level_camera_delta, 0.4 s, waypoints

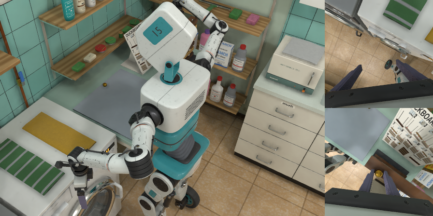R 126 1115 1757, 0 100 0, 6 0 100, 35. L -277 1307 770, 0 100 -1, -9 1 100, 128. Base. Camera 2254, 3 71 71, 100 -5 0

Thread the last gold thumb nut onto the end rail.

R500500500500397500500 L500500500 B500500500
